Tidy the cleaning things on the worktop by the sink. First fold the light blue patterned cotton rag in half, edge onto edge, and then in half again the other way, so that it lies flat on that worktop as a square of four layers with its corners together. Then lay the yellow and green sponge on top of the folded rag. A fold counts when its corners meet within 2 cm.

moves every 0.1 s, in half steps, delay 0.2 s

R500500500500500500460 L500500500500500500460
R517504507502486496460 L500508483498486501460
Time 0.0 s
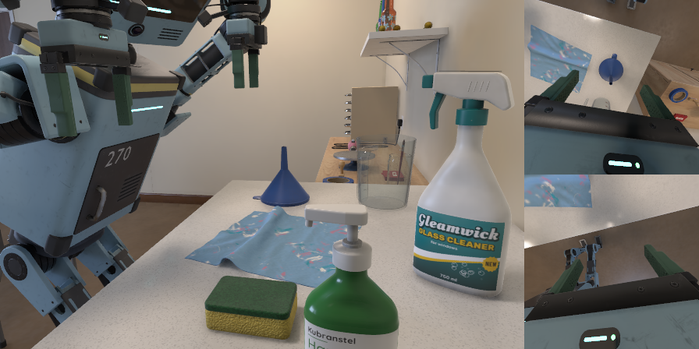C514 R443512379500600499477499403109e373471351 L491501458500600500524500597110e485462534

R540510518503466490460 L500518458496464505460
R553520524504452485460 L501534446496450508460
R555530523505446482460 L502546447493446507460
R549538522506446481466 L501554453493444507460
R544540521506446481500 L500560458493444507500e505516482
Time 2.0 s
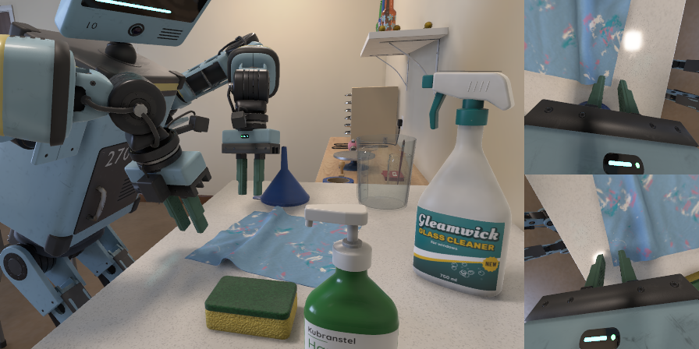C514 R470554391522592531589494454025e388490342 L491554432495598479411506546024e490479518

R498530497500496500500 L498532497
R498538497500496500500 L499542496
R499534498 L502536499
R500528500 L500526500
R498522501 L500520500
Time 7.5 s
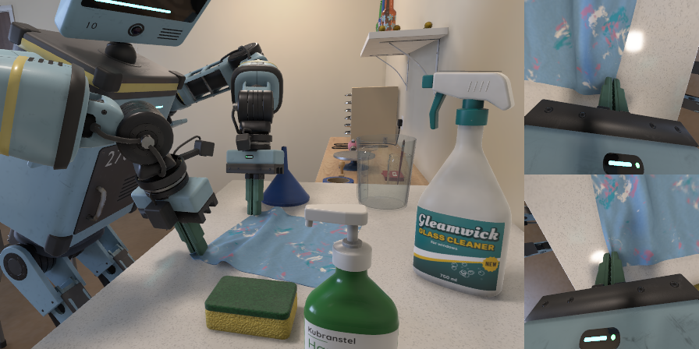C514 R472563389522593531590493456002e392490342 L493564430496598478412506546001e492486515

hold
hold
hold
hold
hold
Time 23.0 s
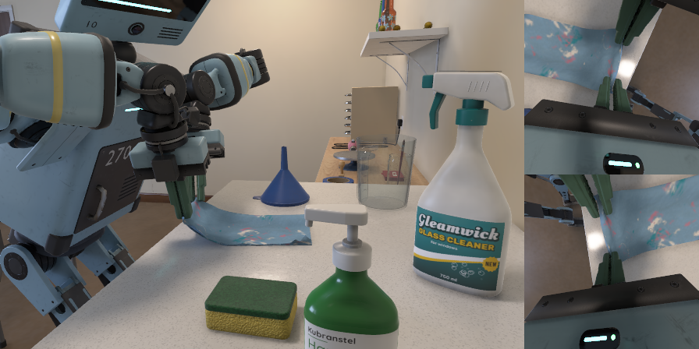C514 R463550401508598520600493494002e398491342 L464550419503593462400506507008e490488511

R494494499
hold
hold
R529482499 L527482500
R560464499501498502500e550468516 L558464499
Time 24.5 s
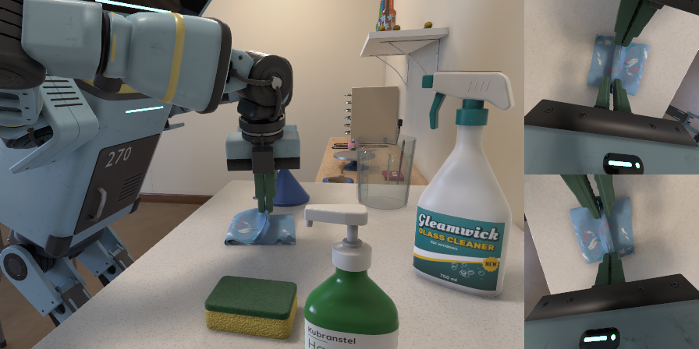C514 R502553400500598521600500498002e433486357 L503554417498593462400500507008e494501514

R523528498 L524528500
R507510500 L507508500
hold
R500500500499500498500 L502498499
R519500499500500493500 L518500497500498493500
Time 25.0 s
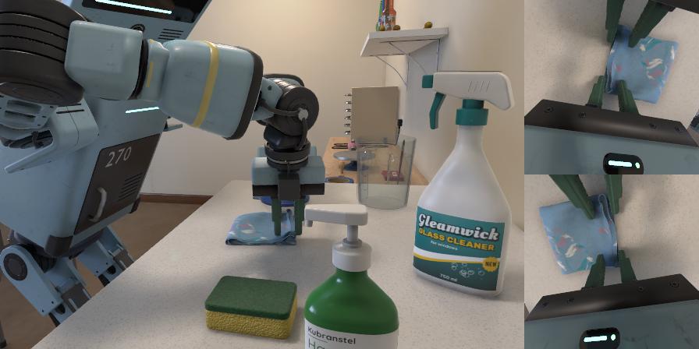C514 R508560400500598521600500498024e438489359 L509561417498593463400500507024e494506513

R536496499500500486500 L535498498500500486500
R542486500499500481500 L540486498499500481500
R537478501500500483500 L536478499500500483500
R522484499499500488500 L522484499499500488500
R506494498
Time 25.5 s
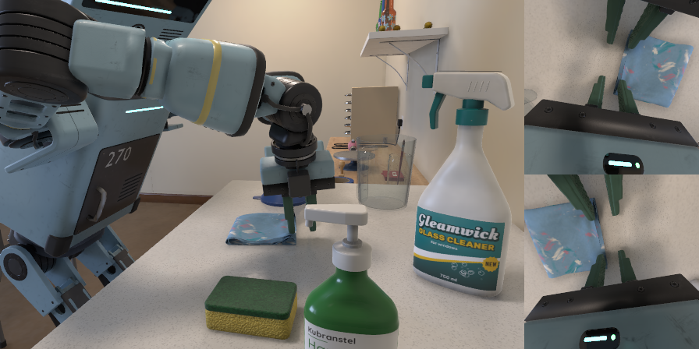C514 R516558400512597521599488498024e439488360 L517558416509592462401512507024e494503512

L502500499
hold
R499494498 L498494501
R496468491501510502500 L496474505
R491442480501520502500 L493452507e500466510
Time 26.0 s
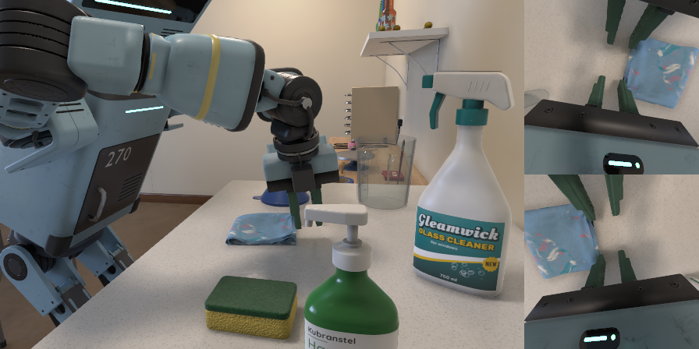C514 R517556399514597520599486497024e439488360 L518556416511592462401514507024e494502512

R482438464502536503500 L481436518
R474450450503550505540 L470434531
R471464442503556505540 L463438541
R472472439503556505540 L456446548
R471480437503556505540 L447454554
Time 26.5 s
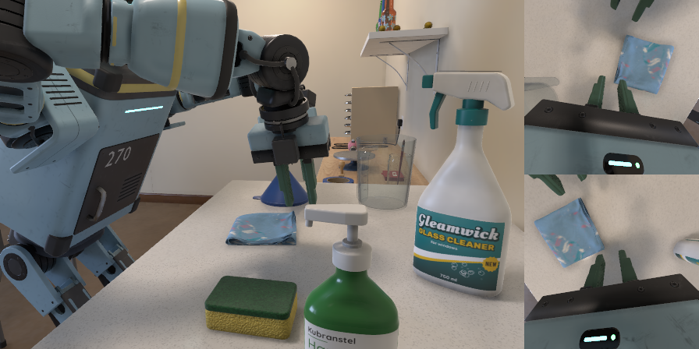C514 R511543389518597517592489462041e429481356 L512541423511592462401514506024e495491520

R471484437503556505535e455500478 L444460556500498500500
R471490437503556505500e458506478 L444466559
R471494437503556505500 L442472560
R471496437503558505500 L440478561
R472500439503558505500 L440482561
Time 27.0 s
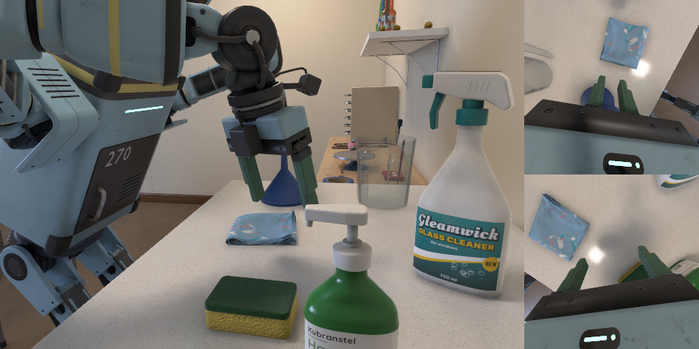C514 R503539372521597509560494420090e416481350 L497531438511591461401515505024e496482537

R473504441502556506500 L442486560e492476552
R473508441502556506500 L444490559e490476551
R474512445502556503500 L447494557
R476518448502556503500 L449494553
R480524458503554505500 L454494547
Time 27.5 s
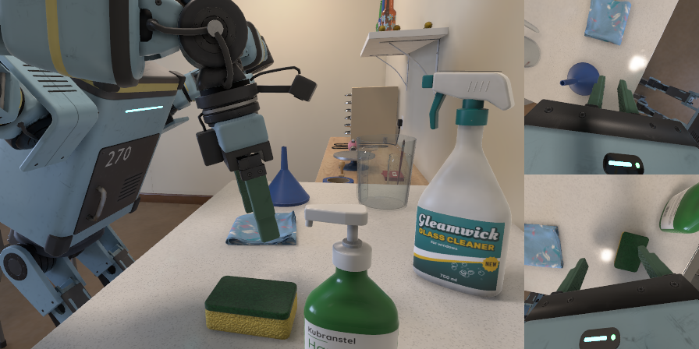C514 R495541354520598500505499400090e408482347 L480527456511592461401514505024e494476551

R484530467503548505500 L463500538
R493520483501528502500 L479502522
R498508494500510500500 L493500507
hold
hold
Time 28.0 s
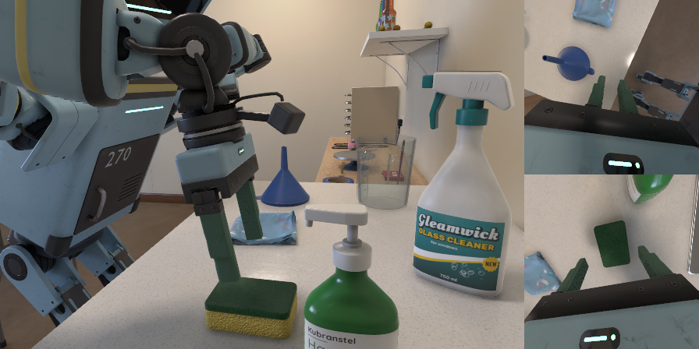C514 R492545348517598496477500403090e406484346 L474527463511592462401514506024e493475558

R505526497498502501500
R510554493
R507566493500502500500 L502500499500498500500
R502560496500502500460
R500538500500502500460
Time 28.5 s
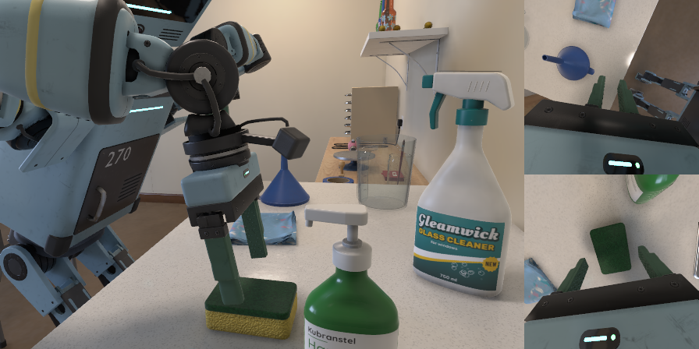C514 R494557347517599496475500403088e409486346 L474527463511592462401514505024e493475558

R501516502500500500468
R500504500
R499504498500500500492
hold
R498502501
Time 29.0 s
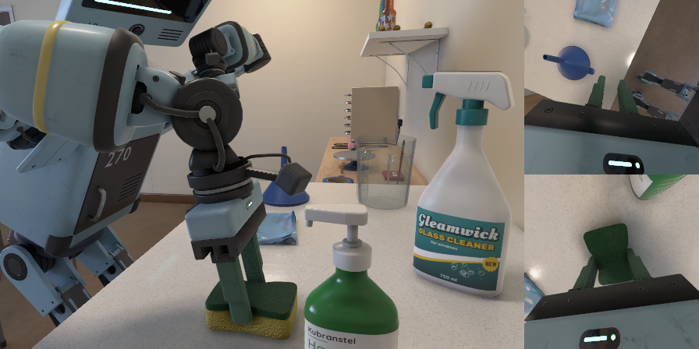C514 R494560347517598495475500403048e410487346 L474526463511592462401514505024e493475557

R498500501
R499498498
R499490498
R500490500
hold
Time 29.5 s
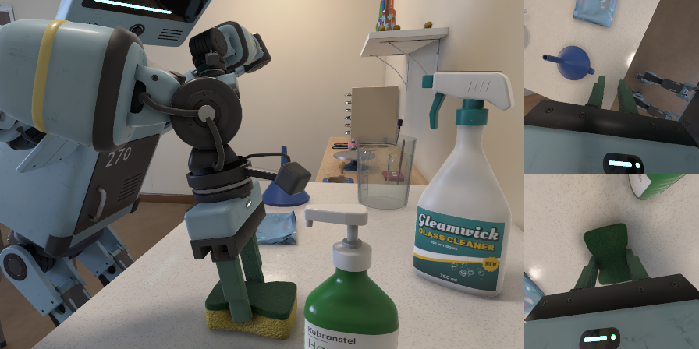C514 R494559347517598495475500403048e409487346 L474527463511592462401514505024e493475557

hold
R502474520500498500500
R505450545500496500500
R507448573500494500500
R507460590500494500500
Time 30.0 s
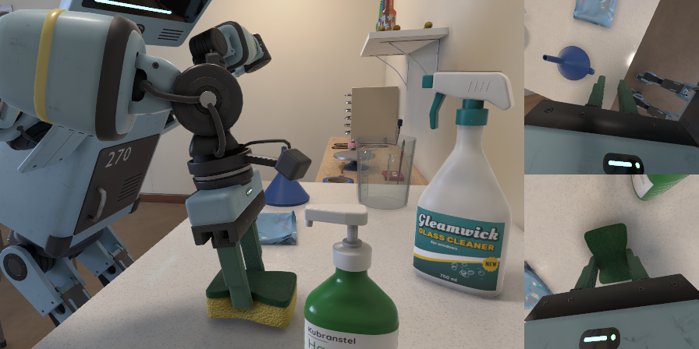C514 R494553352517598496476500403048e409484347 L474527463511592462401514505024e493475557

R508470599500494500500
R511480602501492502500
R509486604501492502500
R509492604502492499500
R509500604502492499500
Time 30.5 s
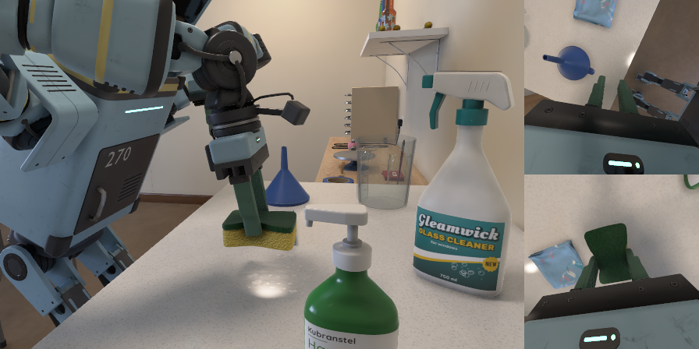C514 R497546378517599496482499402048e417475353 L474527463511592462401514505024e493475557

R508510599500492500500e550486533
R509526589500492500500e551498530
R507542573503492500500e547520518
R506554540e538536505
R506556508502498499540
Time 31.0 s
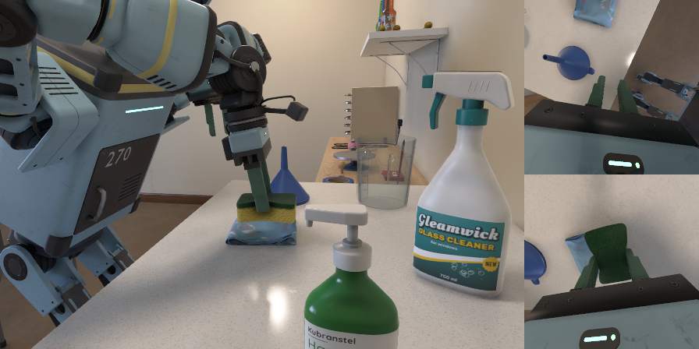C514 R499551403517599498490499401048e430473361 L474527463511592462401514505024e493475557

R504538495500500500540
R500514497500500500539
R500500500
hold
hold
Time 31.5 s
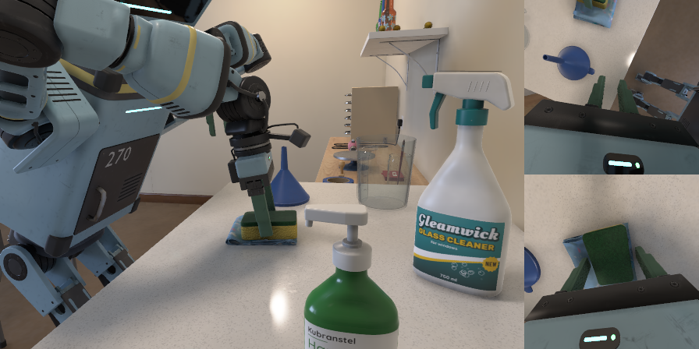C514 R500559404517599498490500400091e434477361 L474527463511592462401514505024e493475558

hold
hold
R499468498
R494434495
R482416488
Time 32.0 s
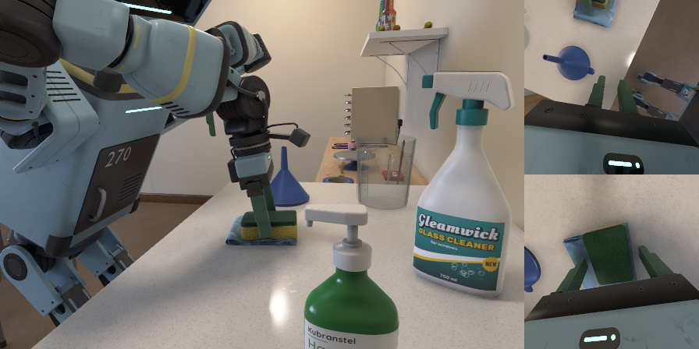C514 R500554404517598498490500400091e433476361 L474527463511592462401514505024e493475557

R469412480
R455416468
R442426460
R432440452
R428454450e418524460
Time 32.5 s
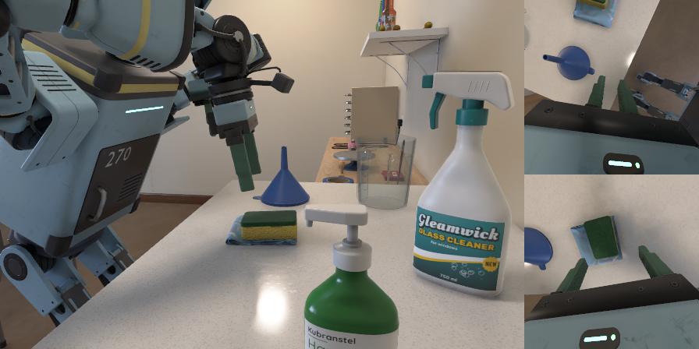C514 R490534397517598498490500400091e417470355 L474527463511592462401514505024e493475558

R430472452
R440486456
R466494475
R490500492
hold
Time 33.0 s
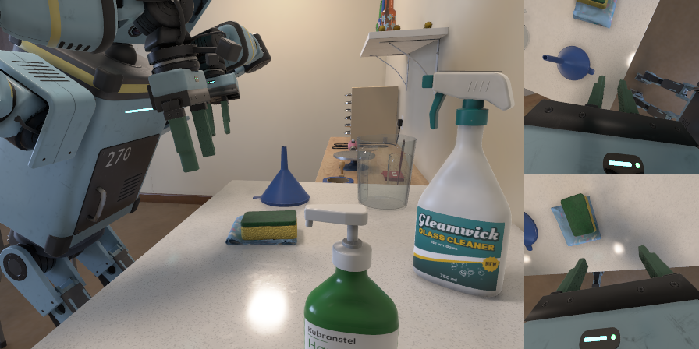C514 R474526386518598499490500400091e399477347 L474526463511592462401514505024e493475558

hold
hold
hold
R500500500
hold
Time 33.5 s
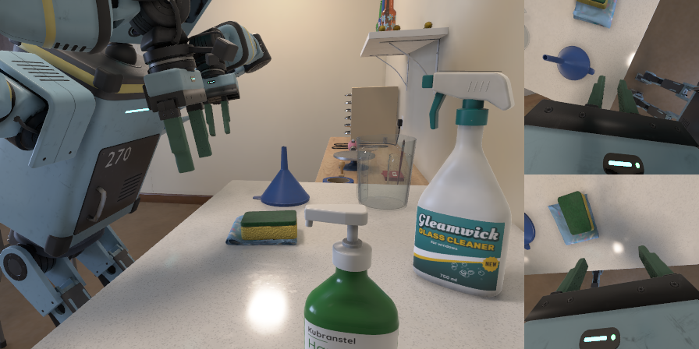C514 R474526386517599498490500400091e399477347 L474526463511592462401514505024e493475557

hold
hold
hold
hold
hold
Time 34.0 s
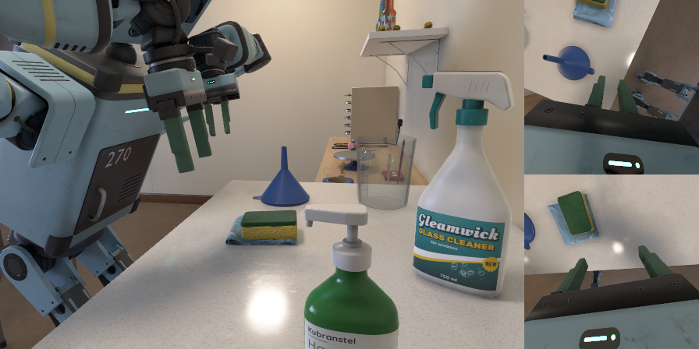C514 R474526386517599498490500400091e399477347 L474527463511592462401514505024e493475557

hold
hold
hold
hold
hold
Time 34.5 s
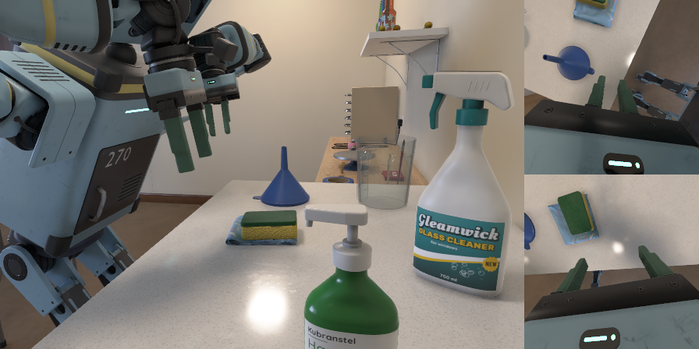C514 R474526386517599498490500400091e399477347 L474527463511592462401514505024e493475557

done
